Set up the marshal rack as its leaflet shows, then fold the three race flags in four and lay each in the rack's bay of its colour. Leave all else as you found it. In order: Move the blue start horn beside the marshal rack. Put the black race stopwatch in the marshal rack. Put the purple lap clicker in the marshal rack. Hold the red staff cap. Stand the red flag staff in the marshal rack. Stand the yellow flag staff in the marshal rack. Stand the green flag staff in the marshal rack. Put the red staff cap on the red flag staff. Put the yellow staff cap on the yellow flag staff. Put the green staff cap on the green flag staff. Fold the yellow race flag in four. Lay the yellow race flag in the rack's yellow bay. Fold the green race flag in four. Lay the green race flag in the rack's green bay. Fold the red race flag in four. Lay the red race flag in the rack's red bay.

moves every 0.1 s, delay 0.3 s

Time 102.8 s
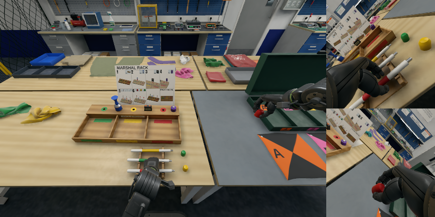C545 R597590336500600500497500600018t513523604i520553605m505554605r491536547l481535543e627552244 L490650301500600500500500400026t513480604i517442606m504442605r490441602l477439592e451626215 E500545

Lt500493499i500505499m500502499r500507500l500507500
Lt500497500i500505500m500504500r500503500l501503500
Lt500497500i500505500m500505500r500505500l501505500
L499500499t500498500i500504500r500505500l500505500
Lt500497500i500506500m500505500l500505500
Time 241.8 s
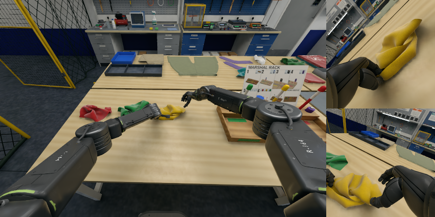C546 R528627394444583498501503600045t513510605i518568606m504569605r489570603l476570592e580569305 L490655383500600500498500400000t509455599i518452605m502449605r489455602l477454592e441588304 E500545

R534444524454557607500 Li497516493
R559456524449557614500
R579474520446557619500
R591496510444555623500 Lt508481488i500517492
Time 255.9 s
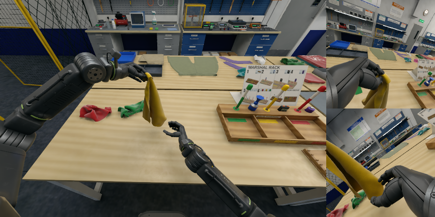C546 R499622342416517552553499585040t513513605i518566606m504566605r489566603l476568592e574626243 L481563363582557505506499400000t510455599i520457604m503448605r489456602l477454592e394570291 E500545

R482502507
hold
hold
hold
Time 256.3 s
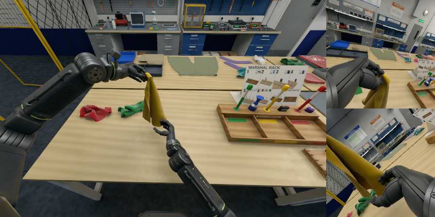C546 R491623345419510558558500581040t513513605i518566606m504566605r489566603l476568592e556630241 L481563363582557505506499400000t510455599i520457604m503448605r489456602l477454592e394570291 E500545

hold
hold
hold
hold
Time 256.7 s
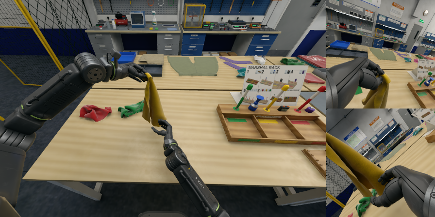C546 R490623345420510559559500581040t513513605i518566606m504566605r489566603l476568592e554630240 L481563363582557505506499400000t510455599i520457604m503448605r489456602l477454592e394570291 E500545

hold
R503499499
hold
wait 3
R498499502
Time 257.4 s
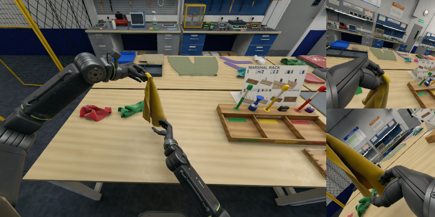C546 R491623345420510559559500581040t513513605i518566606m504566605r489566603l476568592e554630241 L481563363582557505506499400000t510455599i520457604m503448605r489456602l477454592e394570291 E500545

R494499505501500501500
R488499509
R483500512
R480499514
R479499514
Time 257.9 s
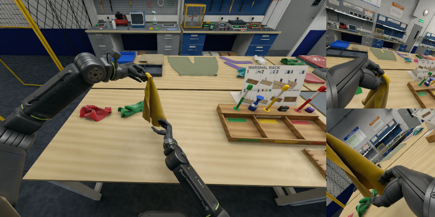C546 R489623347419509559559500581040t513513605i518566606m504566605r489566603l476568592e552630242 L481563363582557505506499400000t510455599i520457604m503448605r489456602l477454592e394570291 E500545

R482498513e484497516
R486498510e490497515
Re497498512
hold
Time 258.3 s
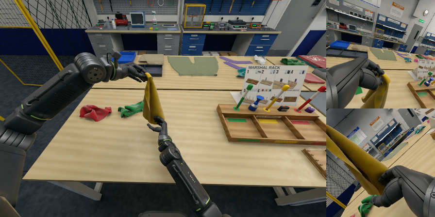C546 R483623352419508559559500581040t513513605i518566606m504566605r489566603l476568592e545629246 L481563363582557505506499400000t510455599i520457604m503448605r489456602l477454592e394570291 E500545

hold
R500499499
hold
hold
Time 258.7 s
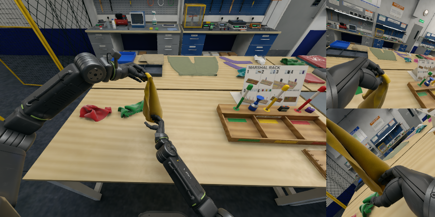C546 R481623353419509559559500581040t513513605i518566606m504566605r489566603l476568592e544629248 L481563363582557505506499400000t510455599i520457604m503448605r489456602l477454592e394570291 E500545

hold
hold
hold
Rt500503500i500496500m500497500r500496500l500496500
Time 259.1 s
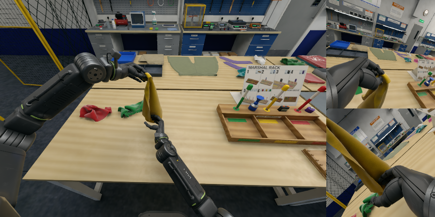C546 R480623353419509559559500581040t513513605i518566606m504566605r489566603l476568592e544629248 L481563363582557505506499400000t510455599i520457604m503448605r489456602l477454592e394570291 E500545

Rt500505500i500494500m500495500r500494500l500494500
Rt500505500
Rt500505500i500494500m500495500r500494499l501494500
Rt500504500i500494500m500495500r500494499l501494500
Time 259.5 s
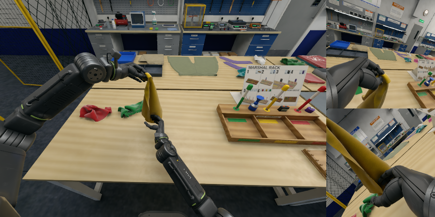C546 R480623353419509559559500581035t513515605i518563606m504563605r489563603l476564592e544629248 L481563363582557505506499400000t510455599i520457604m503448605r489456602l477454592e394570291 E500545

Rt500505500i500494500m500495500r500494500
Rt500505500i500494500m500495500r500495500l500495500
Rt500505500i500494500m500495500r500495500l500495500
Rt500505500i500494500m500495500r500495500l500495500
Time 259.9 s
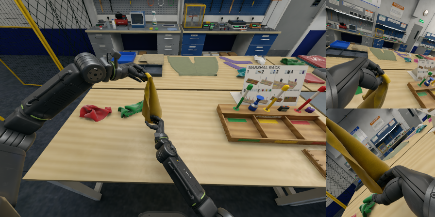C546 R480623353419509559559500581024t513520605i518556606m504557605r489556602l477557592e544629248 L481563363582557505506499400000t510455599i520457604m503448605r489456602l477454592e394570291 E500545

Rt500505500i500494500m500495500r500495500l500495500
Rt500505500i500493500m500495500r500495500l500495500
Rt500505500i500493500m500495500r500495500l500495500
Rt500506500i500493499m500495500r500495500l500495500
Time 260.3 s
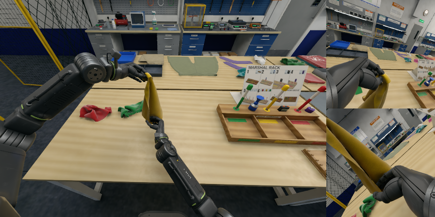C546 R480623353419509559559500581011t513526605i518549606m504551605r489550602l477552592e544629248 L481563363582557505506499400000t510455599i520457604m503448605r489456602l477454592e394570291 E500545

Rt500506500i500493498m500495500r500495500l500495500
Rt500506500m500495500r500495500l500495500
Rt500508500m500495500r500494500l500495500
Rt500509499m500495500l500496500
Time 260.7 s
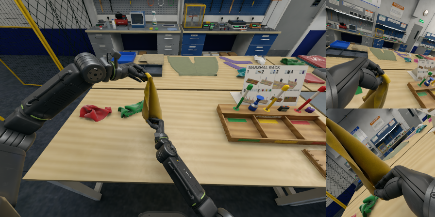C546 R480623353419509559559500581000t513531605i518542606m504545605r489543602l477545592e544629248 L481563363582557505506499400000t510455599i520457604m503448605r489456602l477454592e394570291 E500545

Rm500499500
Rt502522492i498489495m500495497
Rt504535484i497482491m501492495
Rt506540477i497478488m501490494
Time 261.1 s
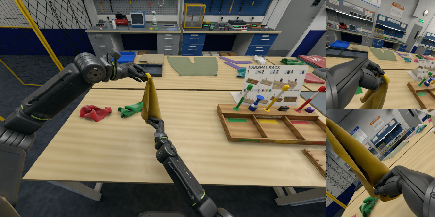C546 R480623353419509559559500581000t512533606i518542605m504541606r489538602l476540592e544629248 L481563363582557505506499400000t510455599i520457604m503448605r489456602l477454592e394570291 E500545

Rt506534479
Rt505533480
hold
hold
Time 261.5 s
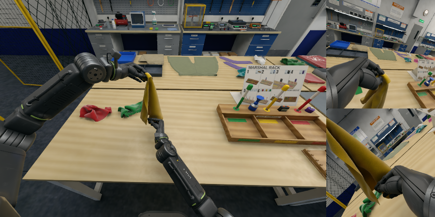C546 R480623353419509559559500581000t512543604i518539604m503540605r489538602l477540592e544629248 L481563363582557505506499400000t510455599i520457604m503448605r489456602l477454592e394570291 E500545

hold
hold
hold
hold
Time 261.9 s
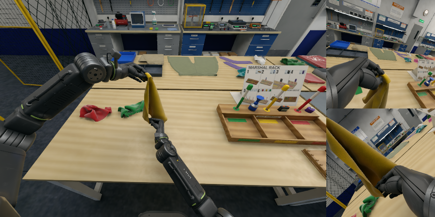C546 R480623353419509559559500581000t511544603i518539604m502540605r489538602l477540592e544629248 L481563363582557505506499400000t510455599i520457604m503448605r489456602l477454592e394570291 E500545

hold
hold
hold
hold
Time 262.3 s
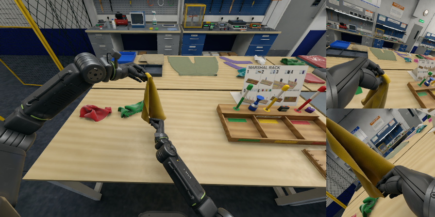C546 R480623353419509559559500581000t511544603i518539604m502540605r489538602l477540592e544629248 L481563363582557505506499400000t510455599i520457604m503448605r489456602l477454592e394570291 E500545

hold
hold
hold
Rt502493501i500502501m501501500r500504500l500504500
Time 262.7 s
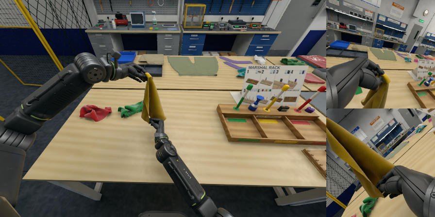C546 R480623353419509559559500581000t511544603i518539604m502540605r489538602l477540592e544629248 L481563363582557505506499400000t510455599i520457604m503448605r489456602l477454592e394570291 E500545

Rt507530481i497481489m502490495r500501500l501500500
Rl500499500
Rr500498500
hold
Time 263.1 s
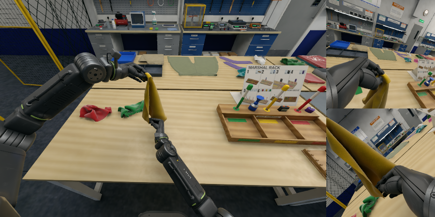C546 R480623353419509559559500581000t511543603i518539604m503541605r489540602l477541592e544629248 L481563363582557505506499400000t510455599i520457604m503448605r489456602l477454592e394570291 E500545

hold
hold
hold
R506500496
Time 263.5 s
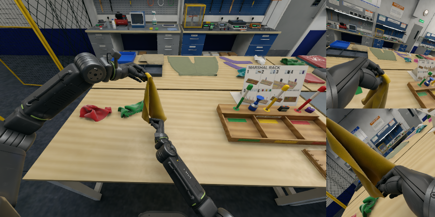C546 R480623353419509559559500581000t511544603i518539604m503541605r489538602l477540592e544629248 L481563363582557505506499400000t510455599i520457604m503448605r489456602l477454592e394570291 E500545

R512501492t506529482i497482490m501490494r500501500l500501500
R517502488500500501500t504517491i498491496m501498498r499507501l499505501
R518502486t502492500i500509501m500514502r498516501l497516502
R515501487t501474502i500522501m500523502r499524501l500524500
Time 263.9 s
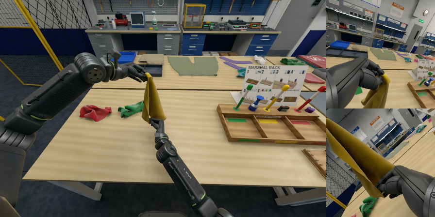C546 R482623352419509559559500581000t512544603i518539605m504541605r489538602l477540592e545629247 L481563363582557505506499400000t510455599i520457604m503448605r489456602l477454592e394570291 E500545

R511500489t502476502m500517500r501518499l501519499
R508500492t503476502i500518501m500511498
R507499495t501488500i500508500m500505499r502505499l501505499
R505499497m500503500
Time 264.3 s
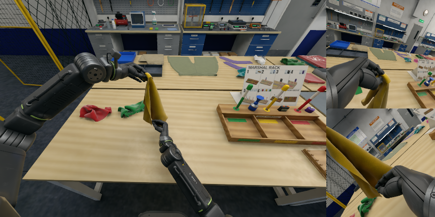C546 R486623349419508559559500581018t512527605i518555606m504559607r488559603l475561593e549630243 L481563363582557505506499400000t510455599i520457604m503448605r489456602l477454592e394570291 E500545

Rt500497500m500502500r500502500
R502498499
Re505500504
hold
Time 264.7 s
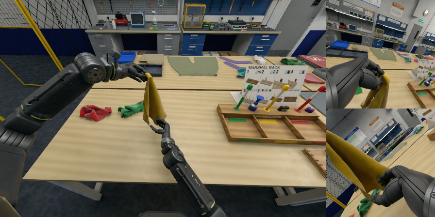C546 R488623348419508559559500581035t513516605i518563606m503563605r490564602l476565592e551630242 L481563363582557505506499400000t510455599i520457604m503448605r489456602l477454592e394570291 E500545

hold
hold
hold
R501500499
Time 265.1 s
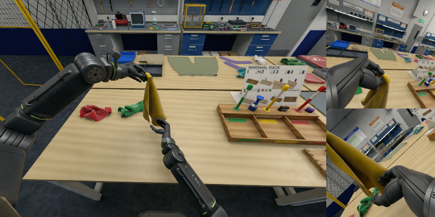C546 R488623348419508559559500581035t513515604i518563606m503564605r489564602l476566592e552630243 L481563363582557505506499400000t510455599i520457604m503448605r489456602l477454592e394570291 E500545

hold
hold
hold
R501499499
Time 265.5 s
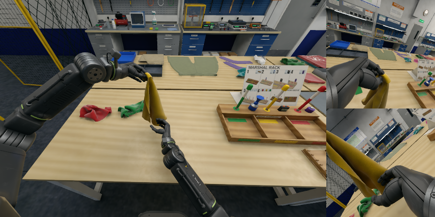C546 R488623348419508559559500581035t513515604i518563606m503564605r489564602l476566592e552630243 L481563363582557505506499400000t510455599i520457604m503448605r489456602l477454592e394570291 E500545

hold
hold
hold
hold
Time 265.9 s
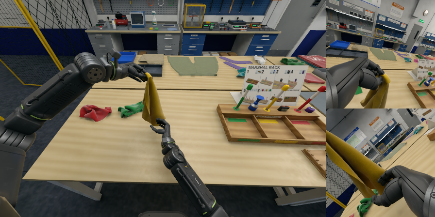C546 R488623348419508559559500581035t513515604i518563606m503564605r489564602l476566592e552630243 L481563363582557505506499400000t510455599i520457604m503448605r489456602l477454592e394570291 E500545

hold
hold
hold
hold
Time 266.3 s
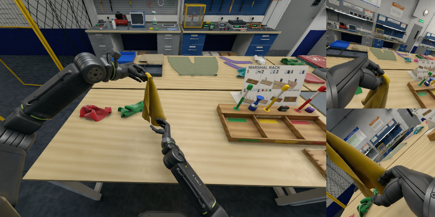C546 R488623348419508559559500581035t513515604i518563606m503564605r489564602l476566592e552630243 L481563363582557505506499400000t510455599i520457604m503448605r489456602l477454592e394570291 E500545

hold
hold
hold
hold
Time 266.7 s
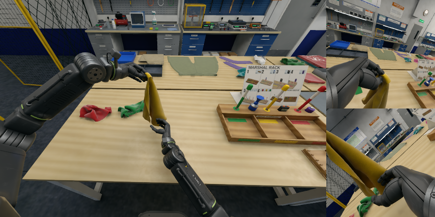C546 R488623348419508559559500581035t513515604i518563606m503564605r489564602l476566592e552630243 L481563363582557505506499400000t510455599i520457604m503448605r489456602l477454592e394570291 E500545

hold
hold
hold
hold
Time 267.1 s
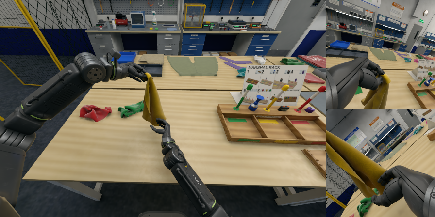C546 R488623348419508559559500581035t513515604i518563606m503564605r489564602l476566592e552630243 L481563363582557505506499400000t510455599i520457604m503448605r489456602l477454592e394570291 E500545

hold
hold
hold
hold
